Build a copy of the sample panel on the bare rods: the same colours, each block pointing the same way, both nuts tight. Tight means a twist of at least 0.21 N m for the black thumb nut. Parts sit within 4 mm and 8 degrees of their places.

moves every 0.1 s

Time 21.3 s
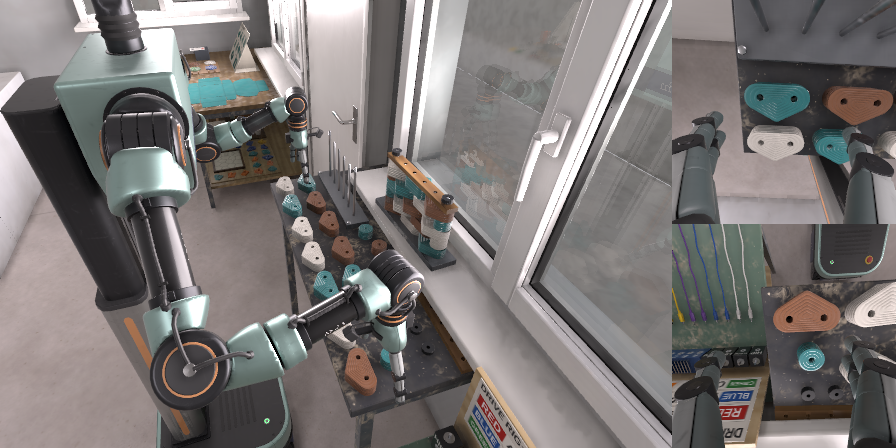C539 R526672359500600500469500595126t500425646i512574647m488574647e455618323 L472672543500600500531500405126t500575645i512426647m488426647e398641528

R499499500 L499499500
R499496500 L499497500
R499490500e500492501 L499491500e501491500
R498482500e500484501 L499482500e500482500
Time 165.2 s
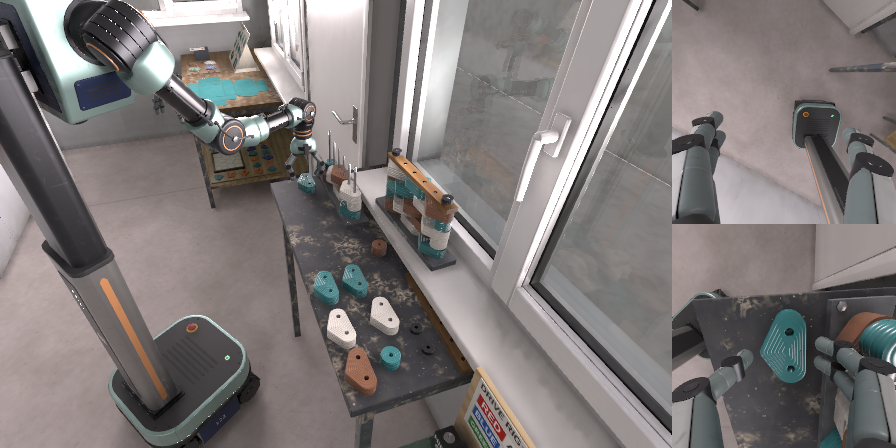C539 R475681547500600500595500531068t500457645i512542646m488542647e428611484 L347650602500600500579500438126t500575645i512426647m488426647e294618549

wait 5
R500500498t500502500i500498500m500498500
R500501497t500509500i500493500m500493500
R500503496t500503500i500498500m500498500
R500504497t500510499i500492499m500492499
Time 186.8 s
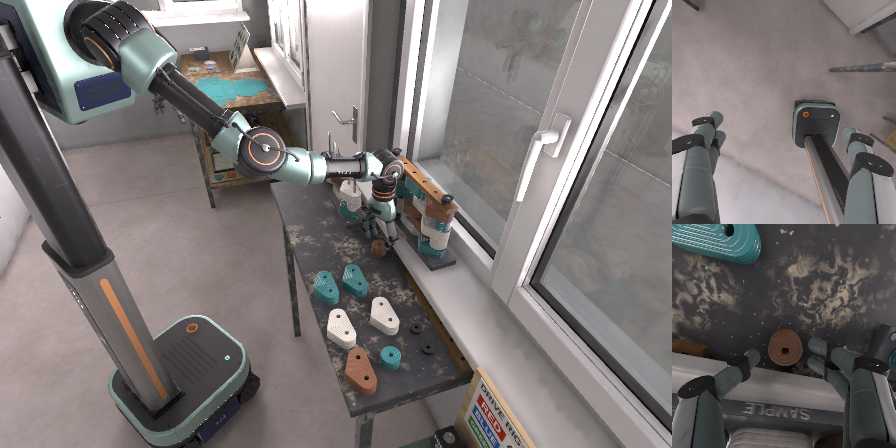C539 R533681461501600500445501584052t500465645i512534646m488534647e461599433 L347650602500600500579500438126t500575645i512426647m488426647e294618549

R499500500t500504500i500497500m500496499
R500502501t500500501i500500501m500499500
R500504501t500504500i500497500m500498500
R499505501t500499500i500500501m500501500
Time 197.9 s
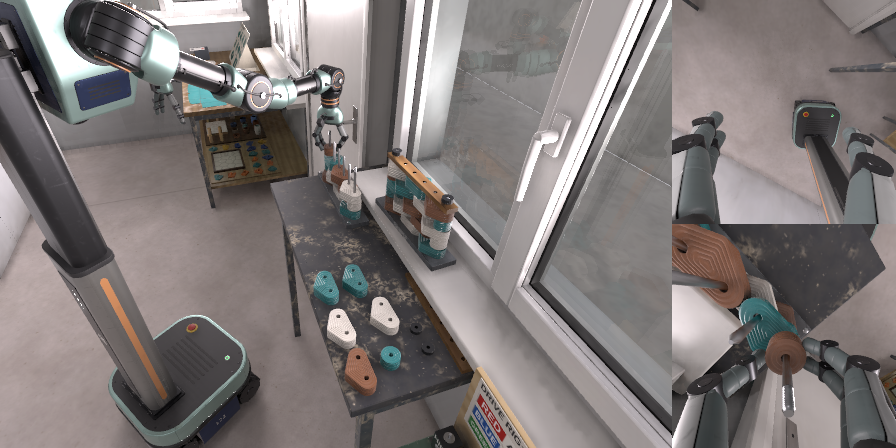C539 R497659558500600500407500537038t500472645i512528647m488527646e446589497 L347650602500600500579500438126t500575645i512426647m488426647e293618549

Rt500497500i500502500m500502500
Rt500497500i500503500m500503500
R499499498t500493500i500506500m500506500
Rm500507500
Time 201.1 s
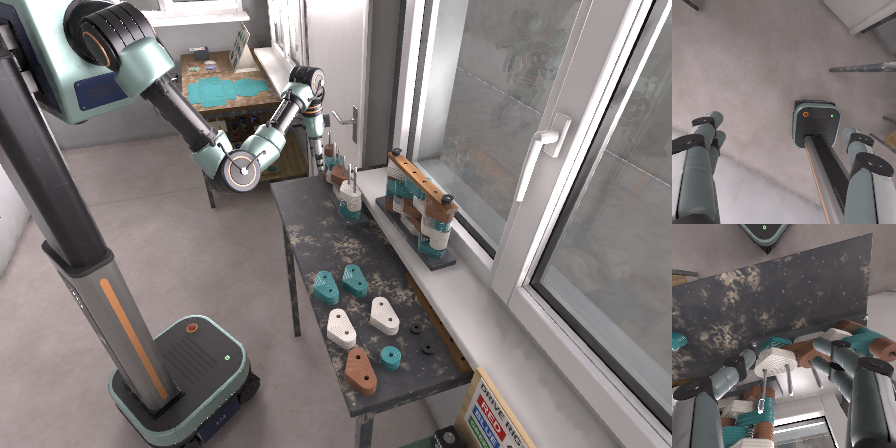C539 R489643504509599507490494599062t500460645i512540647m488539646e445613437 L347650602500600500579500438126t500575645i512426647m488426647e294618549

R498509467502519501500
R498510467502519501500
R499510468502519502500
R499509468501519502500
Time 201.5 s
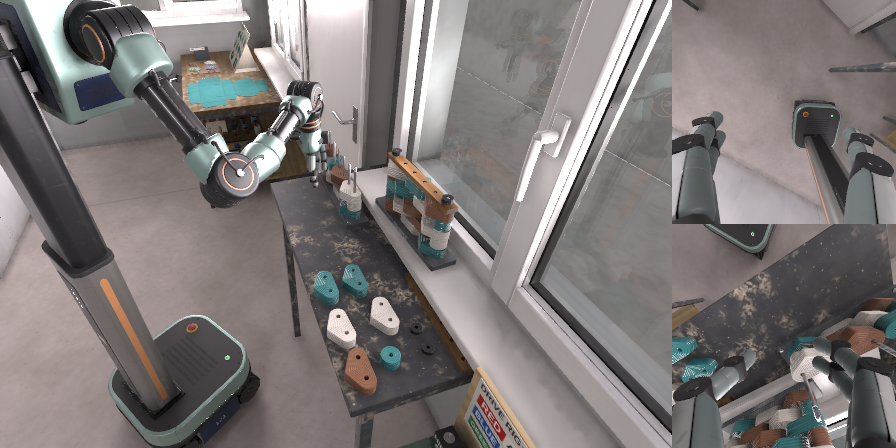C539 R489647492510599507514492599062t500460645i512540647m488539646e449605417 L347650602500600500579500438126t500575645i512426647m488426647e294618549

R498510468501520501500
R498512469502520501500
R498513470502519501500
R499513470502519501500
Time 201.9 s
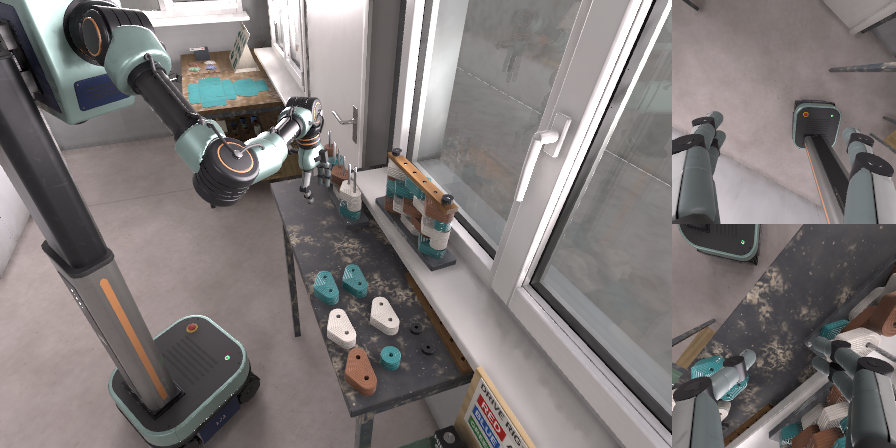C539 R489653477510599506545490589062t500460645i512540647m488539646e453589400 L347650602500600500579500438126t500575645i512426647m488426647e294618549

R499514470502519501500
R499516471502519502500
R499517474502519502500
R499520474501520501500
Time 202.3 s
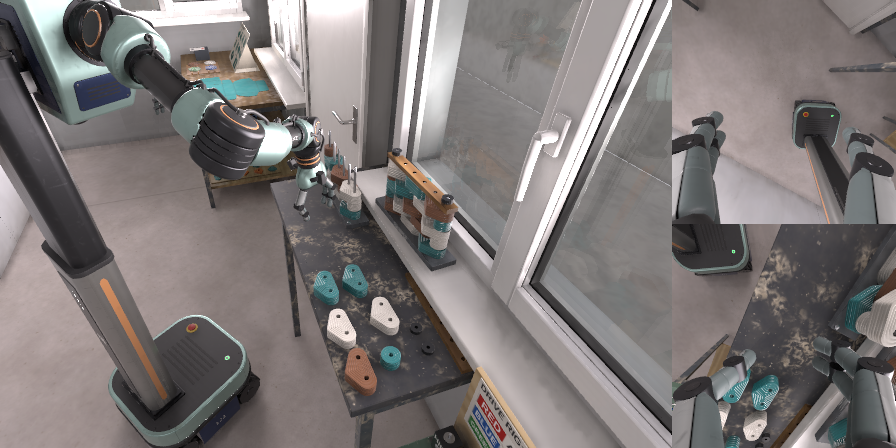C539 R489659467509599506565490575062t500460645i512540647m488539646e459570393 L347650602500600500579500438126t500575645i512426647m488426647e294618549

R498522477501519501500
R497524480501517501500
R498524485501513501500
R498522490501510501500
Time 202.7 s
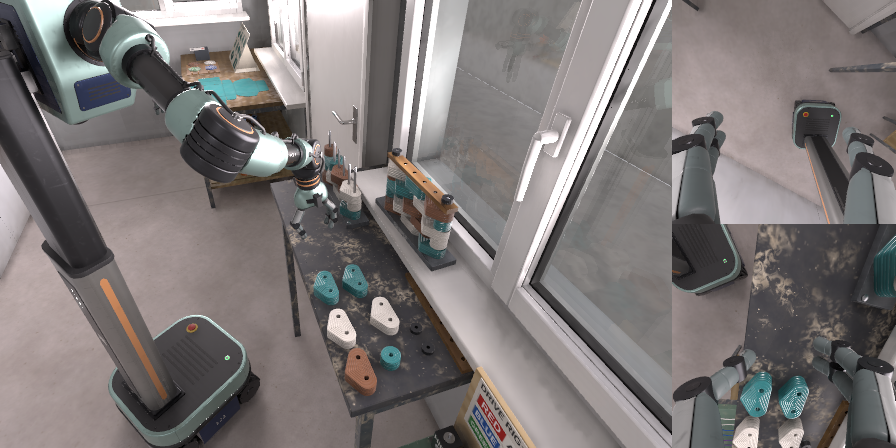C539 R489669458509599505583490556062t500460645i512540647m488539646e455573391 L347650602500600500579500438126t500575645i512426647m488426647e294618549

R499517495501506500500
R499509499500503500500
R499502500
hold
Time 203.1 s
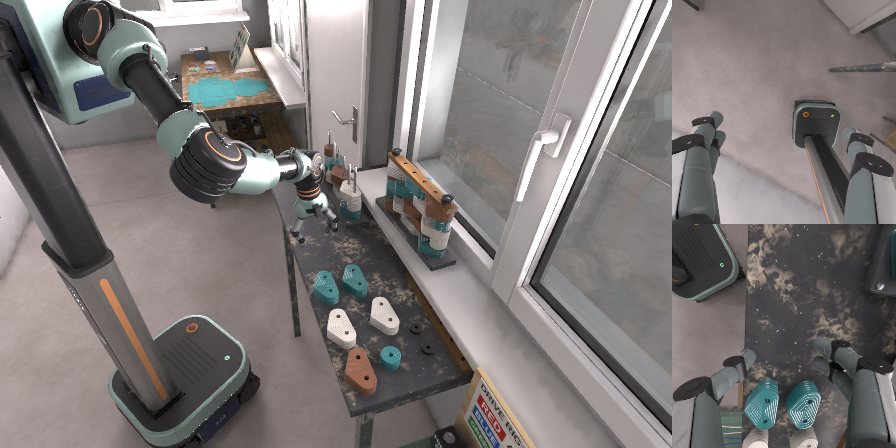C539 R488675456508600505587490549062t500460645i512540647m488539646e450581391 L347650602500600500579500438126t500575645i512426647m488426647e294618549

hold
hold
hold
R499499500
R498499501
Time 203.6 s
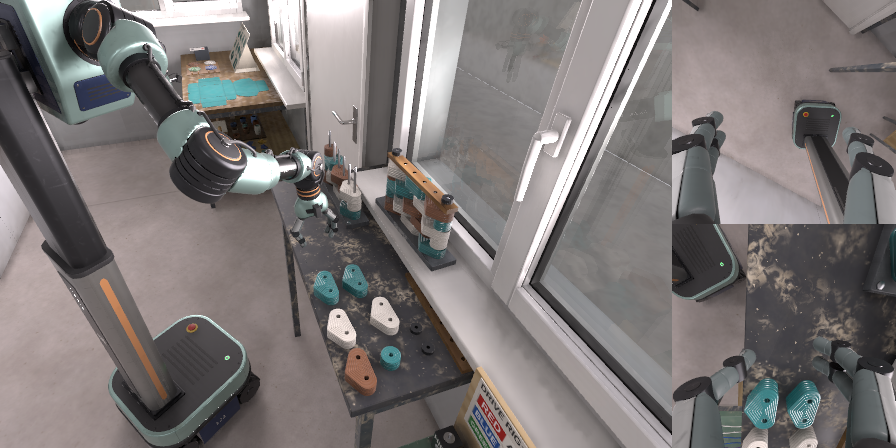C539 R489675456509600505587490549062t500460645i512540647m488539646e450581391 L347650602500600500579500438126t500575645i512426647m488426647e294618549

hold
hold
hold
B501498495
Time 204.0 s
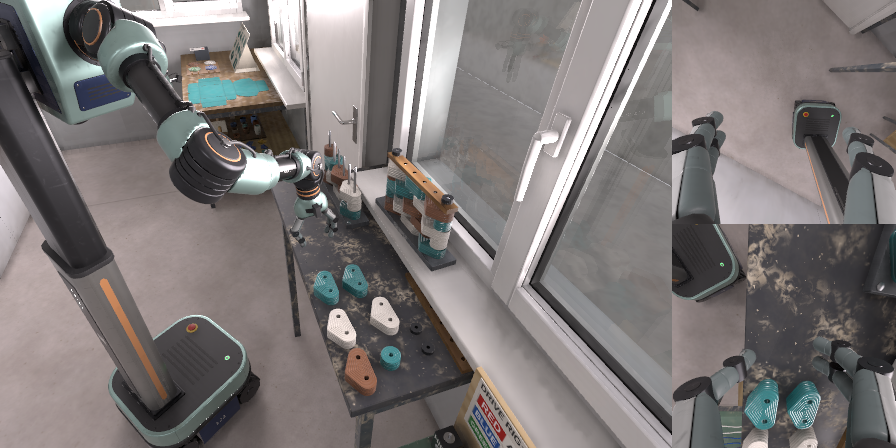C539 R488675456509600505587490549062t500460645i512540647m488539646e450581391 L347650602500600500579500438126t500575645i512426647m488426647e294618549

B502492481
B504483463
B505477450
B505476447
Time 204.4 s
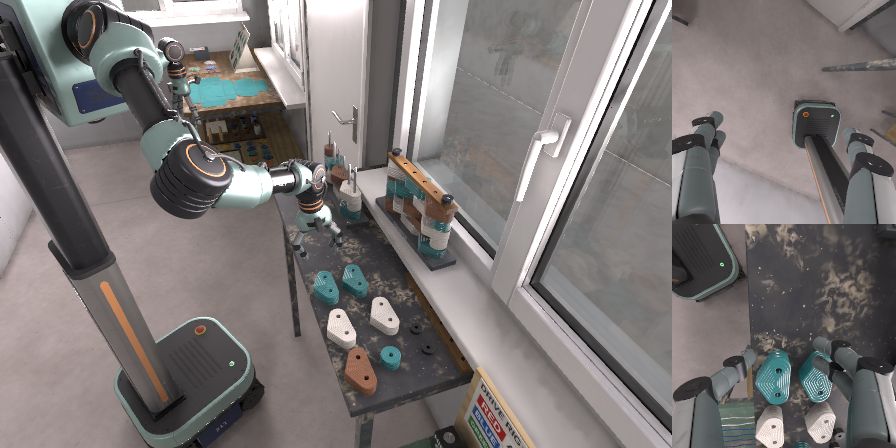C539 R492675438509600504592490539062t500460645i512540647m488539646e448582379 L368650598501600500571499430126t500575645i512426647m488426647e307618551

B505479453
B503486468
R495496501500500499500
hold
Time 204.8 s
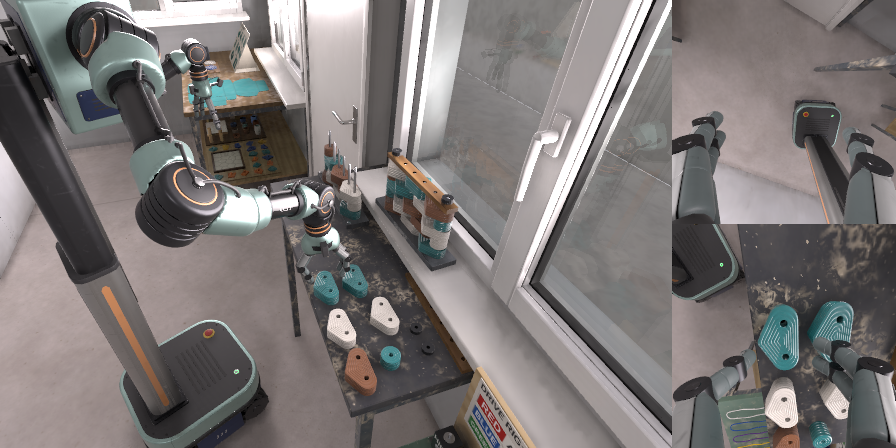C539 R495676423509600504594490532062t500460645i512540647m488539646e445581366 L384650592500600501566501425126t500575645i512426647m488426647e321618551

hold
hold
hold
hold
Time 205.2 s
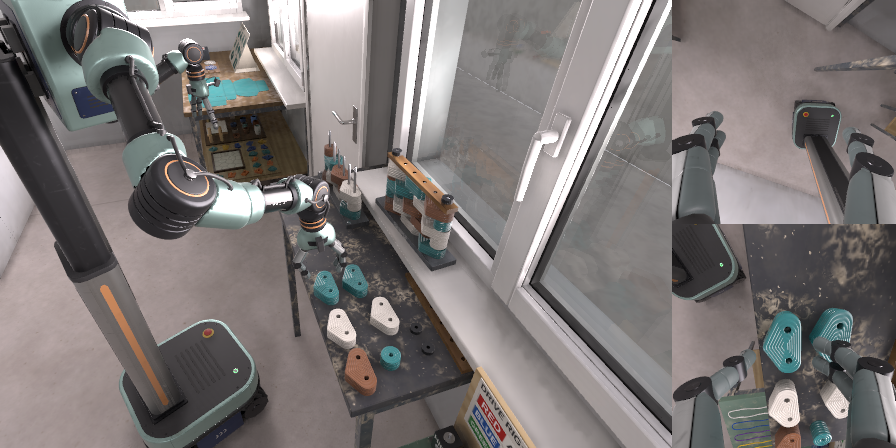C539 R494675424510599503594490532062t500460645i512540647m488539646e444581367 L382650594500600500566500425126t500575645i512426647m488426647e321618551

hold
hold
hold
hold
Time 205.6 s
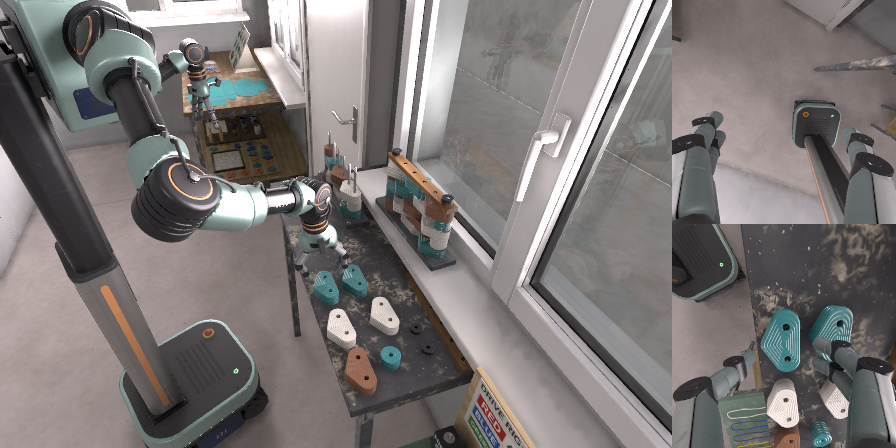C539 R494675424510599503594490532062t500460645i512540647m488539646e444581366 L383650593500600500566500425126t500575645i512426647m488426647e321618551

hold
R500500499
R500502498
R499504498
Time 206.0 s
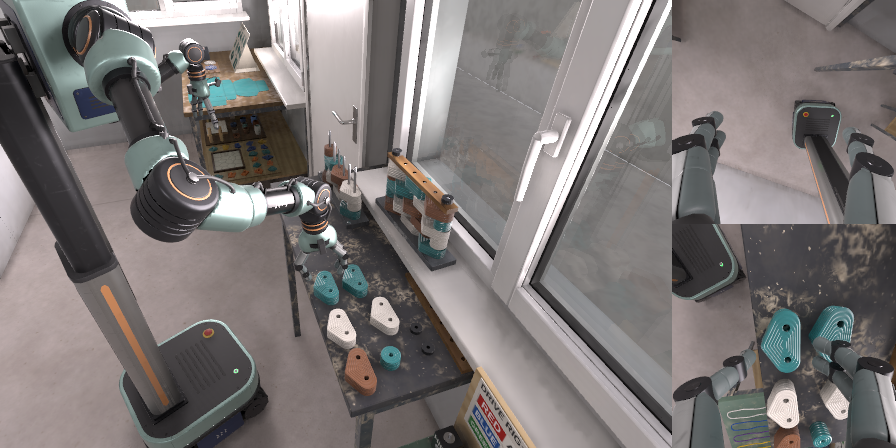C539 R494676424510599503594490532062t500460645i512540647m488539646e444581366 L383650593500600500566500425126t500575645i512426647m488426647e321618551

R498504498
R498504499
R498504499
R499505499
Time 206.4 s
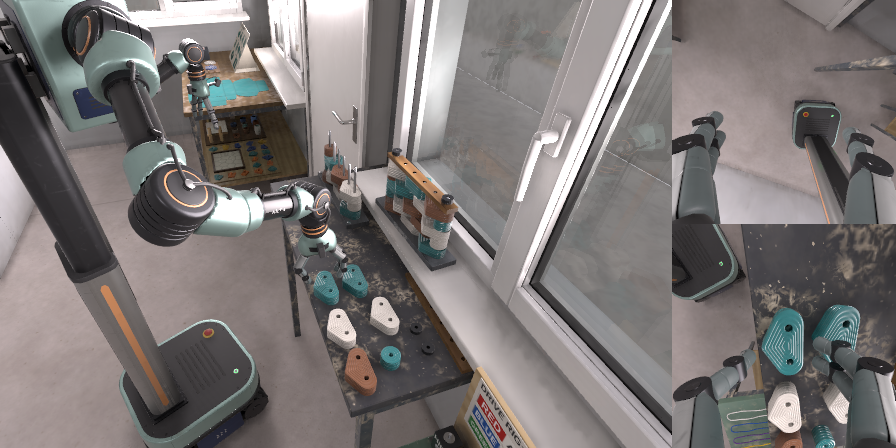C539 R494678423510599503594490532062t500460645i512540647m488539646e442584367 L383650593500600500566500425126t500575645i512426647m488426647e321618551

R499505499
R499505500
R498505499
R498505499
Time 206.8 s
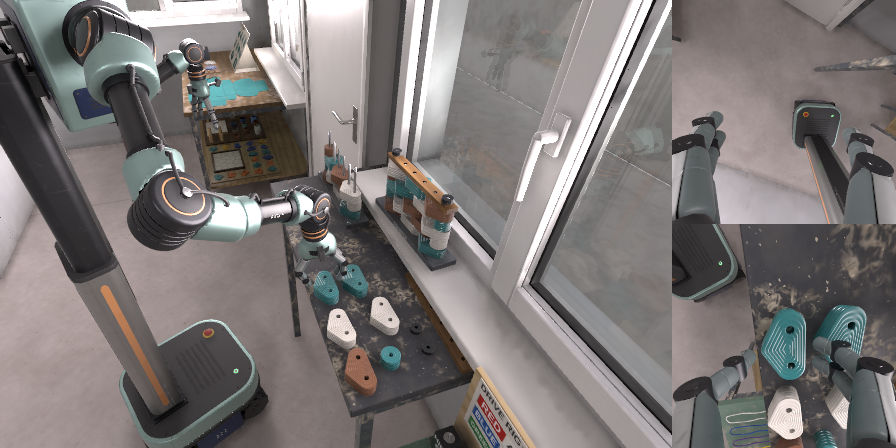C539 R494680423509599503594490532062t500460645i512540647m488539646e440587368 L383650593500600500566500425126t500575645i512426647m488426647e321618551

R499504499
R499504500
R499504500
R499505500
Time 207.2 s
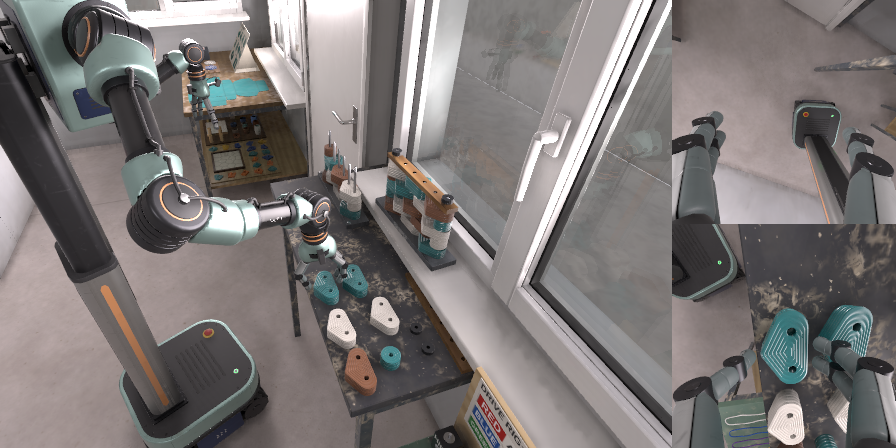C539 R494682423510599503594490532062t500460645i512540647m488539646e438590369 L383650593500600500566500425126t500575645i512426647m488426647e321618551

R499505499
R499505499
R499505499
R499505500
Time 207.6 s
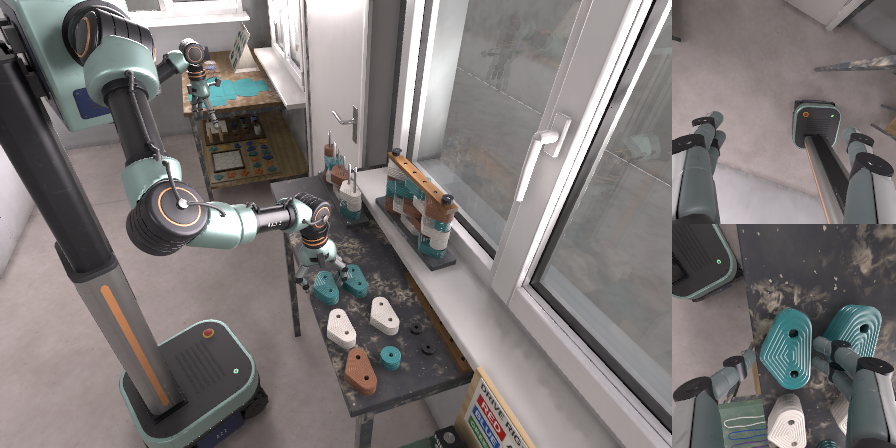C539 R494685423510599503594490532062t500460645i512540647m488539646e437593371 L383650593500600500566500425126t500575645i512426647m488426647e321618551

R499504501
R499503500
R499503499
hold
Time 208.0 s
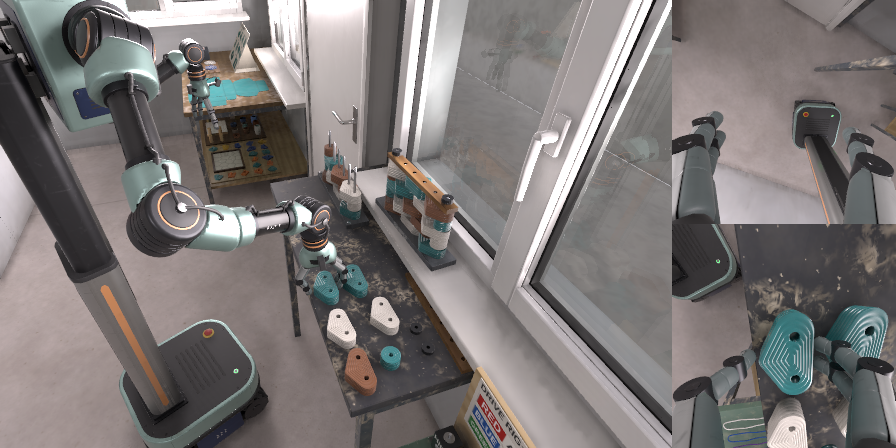C539 R494687423510599503594490532062t500460645i512540647m488539646e436595372 L383650593500600500566500425126t500575645i512426647m488426647e321618551

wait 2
Rt500505500i500495500m500495500
R499499500
Rt500505500i500495500m500495500
Rt500501500i500501500m500501500
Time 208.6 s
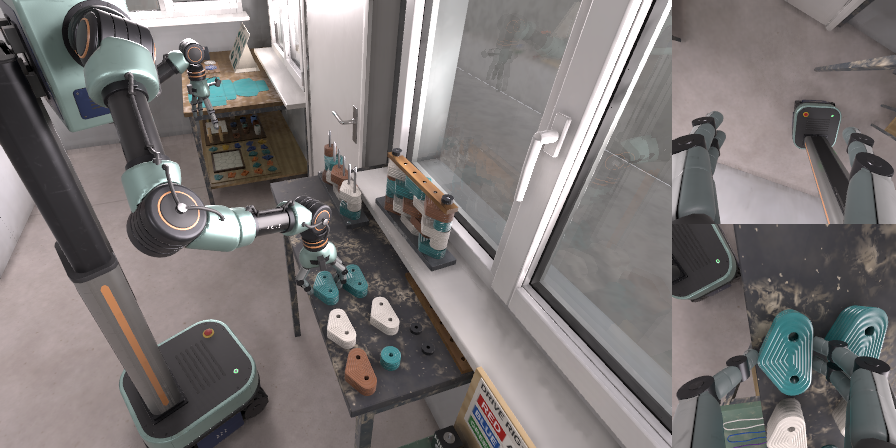C539 R494687423510599503594490532054t500465645i512536647m488536647e436595372 L383650593500600500566500425126t500575645i512426647m488426647e321618551

Rt500507499i500495499m500495500
Rt500515497i500488498m500488498
Rt500523494i500481496m500482496
hold
Rt500523494i500481496m500481496
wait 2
R499494500
R500489501
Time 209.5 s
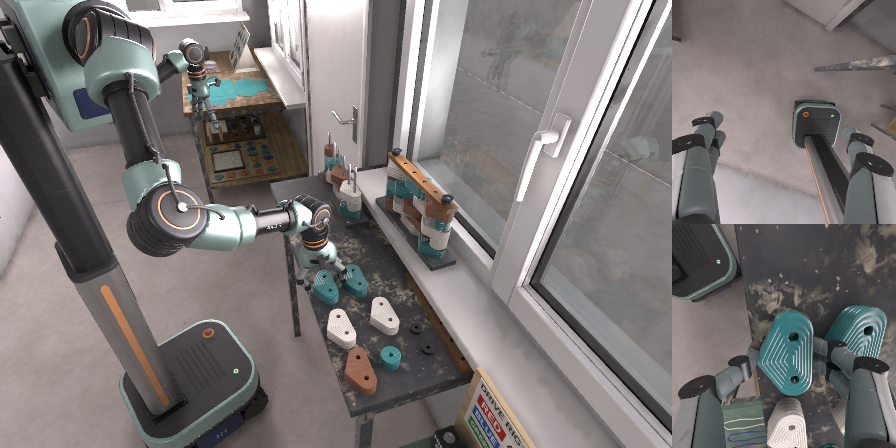C539 R494686423510599503594490532052t500466645i512535646m488535646e436595372 L383650593500600500566500425126t500575645i512426647m488426647e321618551

R499483503
R498479505
R498475511
R499473517
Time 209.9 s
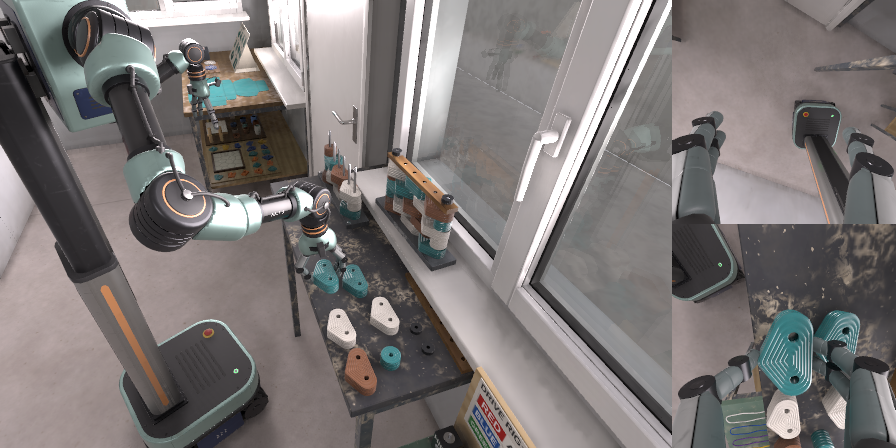C539 R494679425510599503594490532052t500466645i512535646m488535646e440589369 L383650593500600500566500425126t500575645i512426647m488426647e321618551

R499470524501500499500
R499469529
R498471533
R497473535501500500500
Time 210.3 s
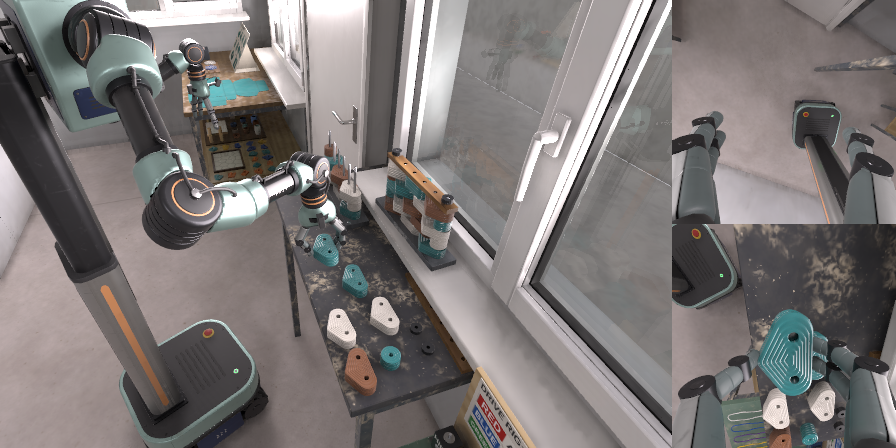C539 R494667437511599504594489532052t500466645i512535646m488535646e443590372 L383650593500600500566500425126t500575645i512426647m488426647e321618551

R497475537
R497476540501500499500
R498479542501500499500
R498481540
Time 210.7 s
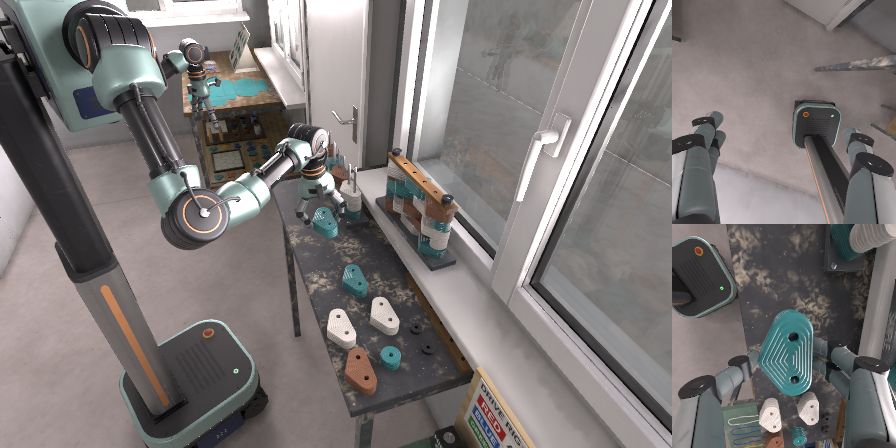C539 R493657455511599506594488531052t500466645i512535646m488535646e440605386 L383650593500600500566500425126t500575645i512426647m488426647e321618551

R497482540501500500500
R497481542502500499500
R498483540
R498483540
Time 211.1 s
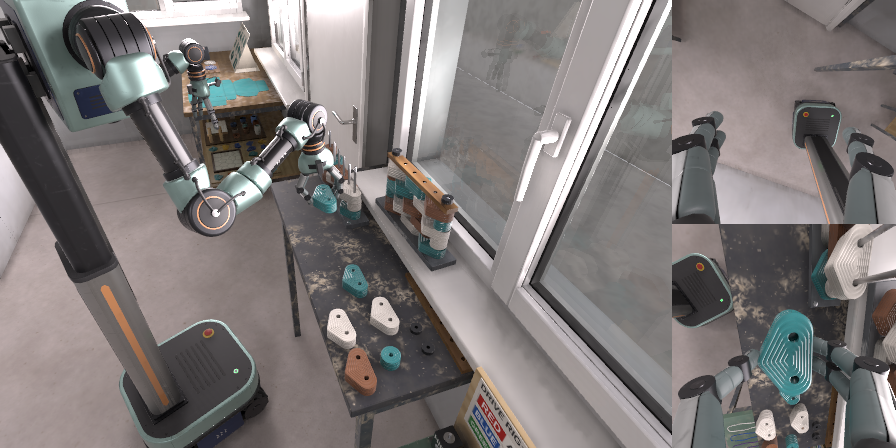C539 R493650473512599507594487531052t500466645i512535646m488535646e437618409 L383650593500600500566500425126t500575645i512426647m488426647e321618551

R497483541501500500500
R498484542
R498485541501500500500
R498485540
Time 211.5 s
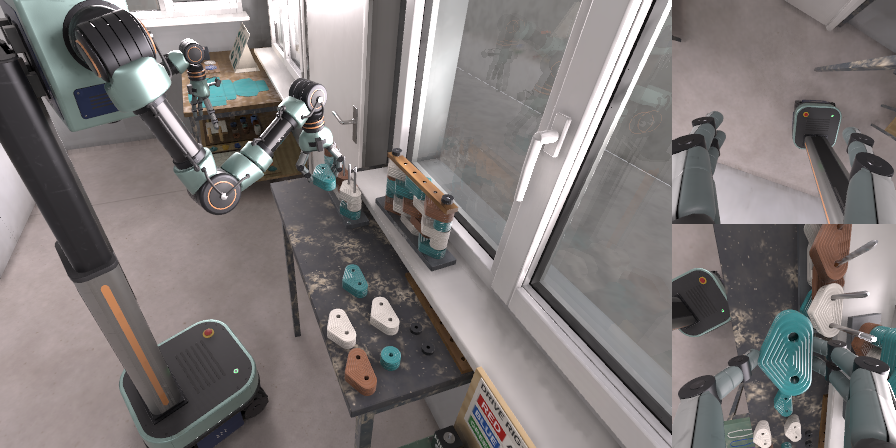C539 R492644491511599508594487531052t500466645i512535646m488535646e433622434 L383650594500600500566500425126t500575645i512426647m488426647e321618551

R498485540501500500500
R499486540
R500486541501500500500
R501487542
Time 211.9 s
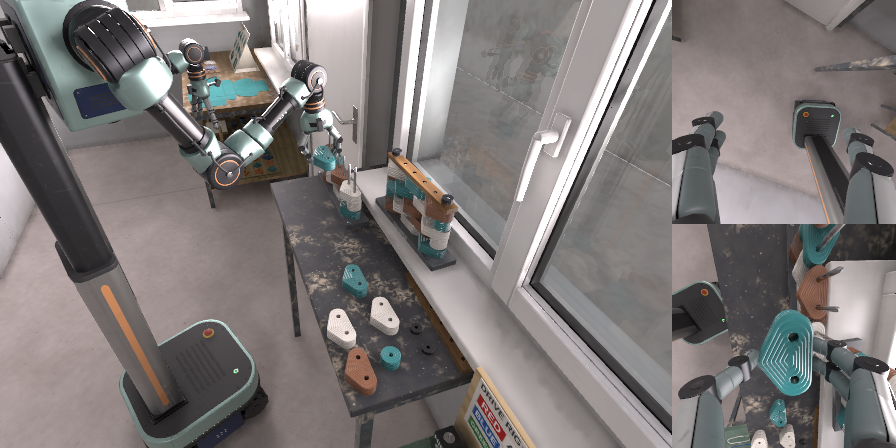C539 R492639508511599509594487531052t500466645i512535646m488535646e432618455 L382650594500600500566500425126t500575645i512426647m488426647e320618551

R502489541
R503491541500500500500
R506492541499500500500
R509493541498500501500
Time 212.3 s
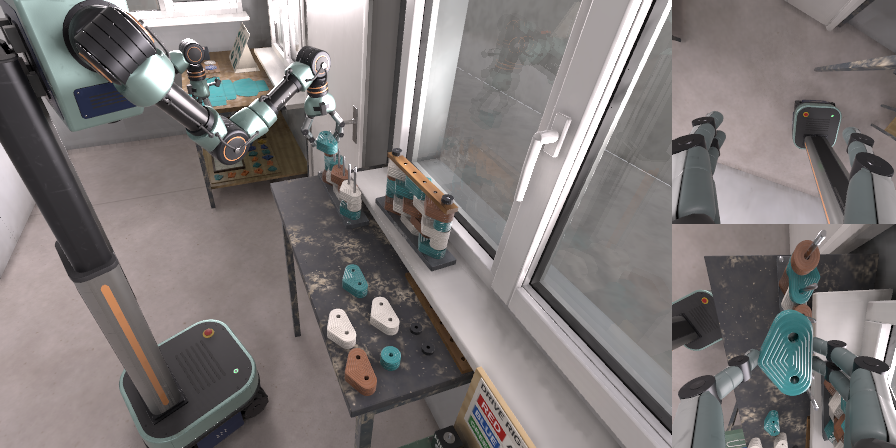C539 R494636526510599508594488531052t500466645i512535646m488535646e433610470 L382650594500600500566500425126t500575645i512426647m488426647e320618551

R512496536498501500500
R512500530498501500500
R511504522498500500500
R509507515498500500500
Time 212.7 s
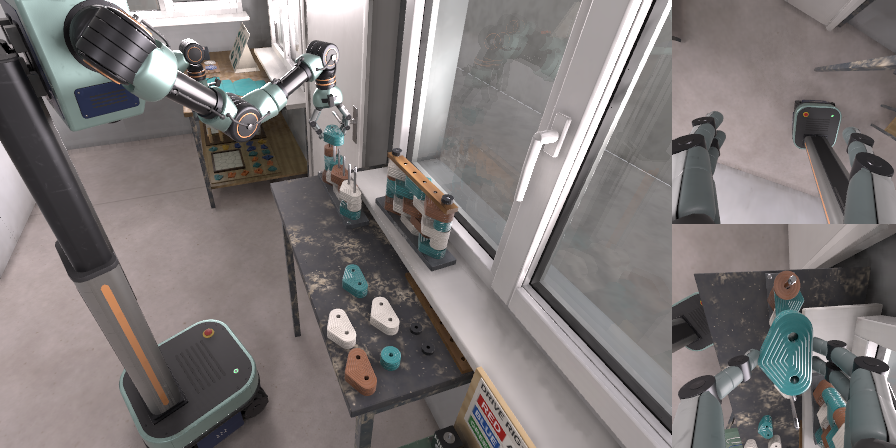C539 R499637539509600503595490531052t500466645i512535646m488535646e440599480 L383650594500600500566500425126t500575645i512426647m488426647e320618551

R506508508
R502508503
R500504500
hold
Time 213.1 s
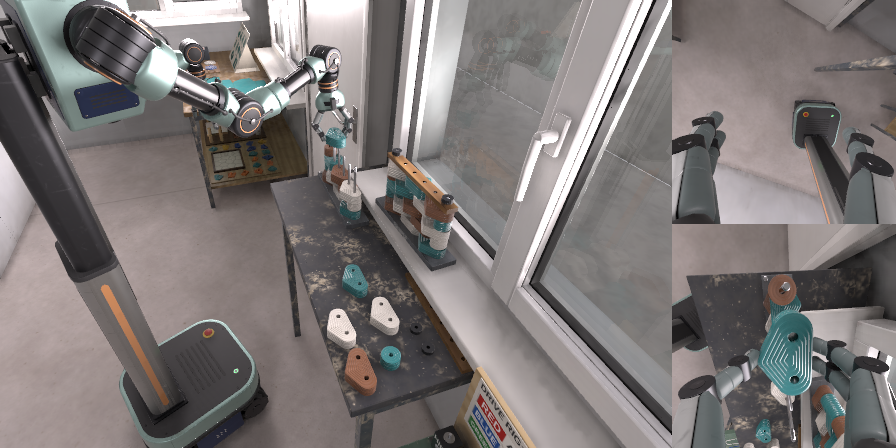C539 R500640541509600503595490531052t500466645i512535646m488535646e442597481 L382650594500600500566500425126t500575645i512426647m488426647e320618551

hold
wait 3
R500499497
hold
hold
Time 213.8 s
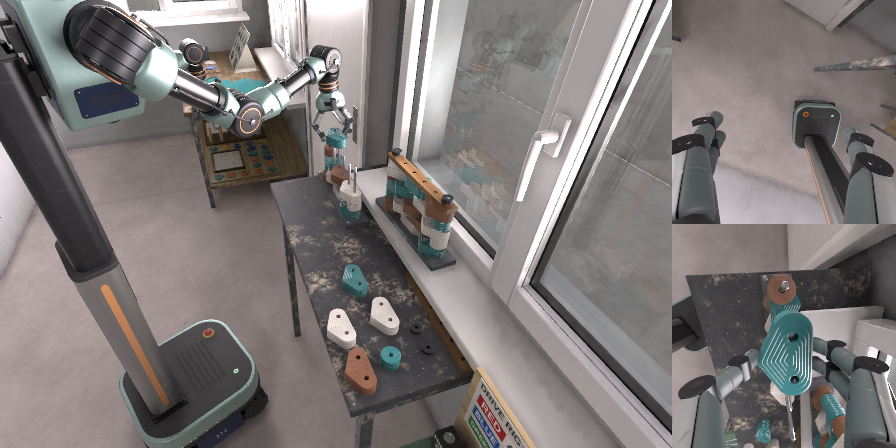C539 R500640541510600503595490531052t500466645i512535646m488535646e442597481 L382650594500600500566500425126t500575645i512426647m488426647e320618551

R500498498
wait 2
R499499498
R498500497
R498501496
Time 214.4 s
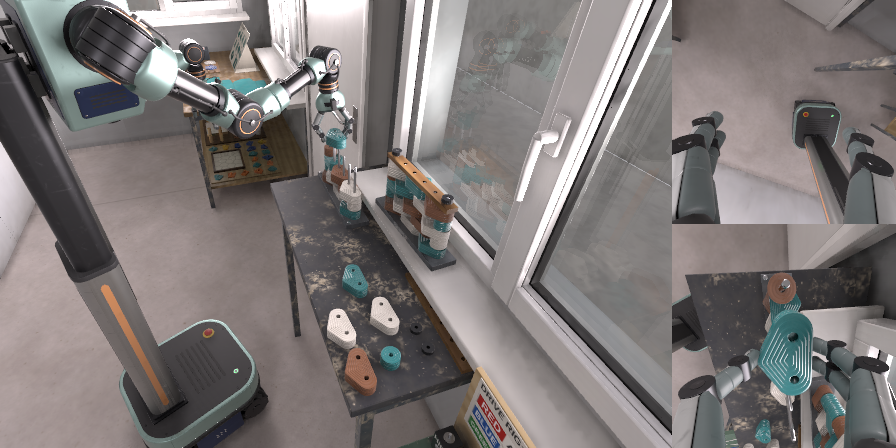C539 R500641540510600503595490531052t500466645i512535646m488535646e442597481 L383650594500600500566500425126t500575645i512426647m488426647e320618551

R499502497
R499503498
R499504498
R499505498
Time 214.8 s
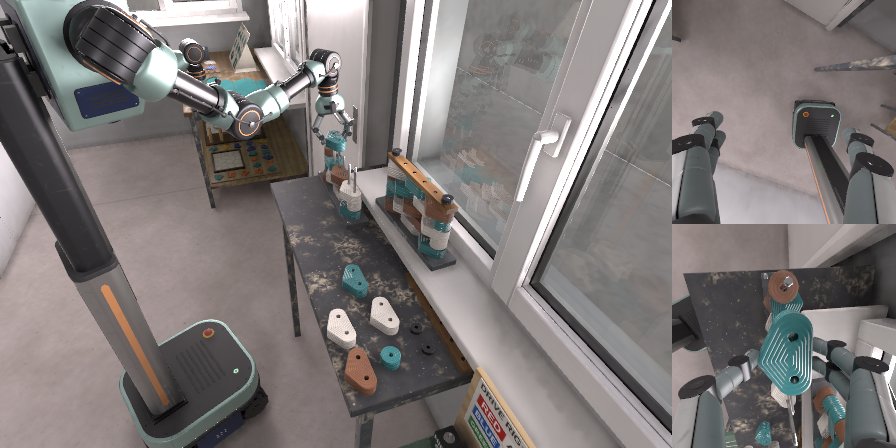C539 R500642540510600503595490531052t500466645i512535646m488535646e441598480 L382650594500600500566500425126t500575645i512426647m488426647e320618551

R499505498
R499504498
R499504498
R500503499
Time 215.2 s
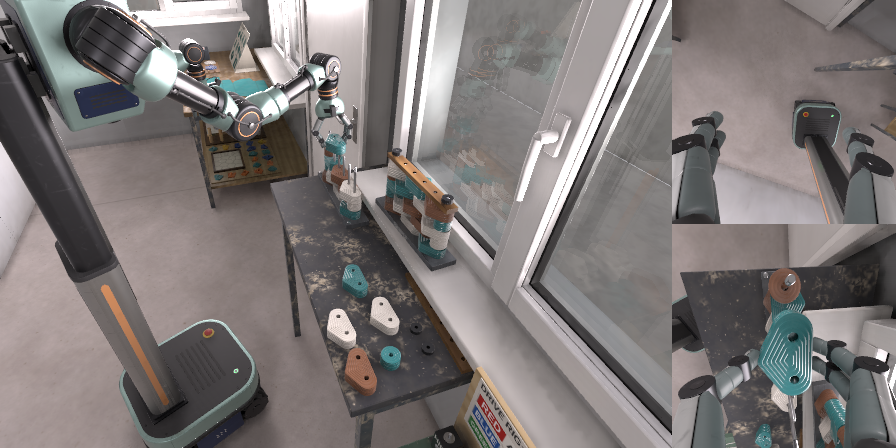C539 R500645540509600503595490531052t500466645i512535646m488535646e441598480 L382650594500600500566500425126t500575645i512426647m488426647e320618551

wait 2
R499498498
hold
R499500498
R499503499
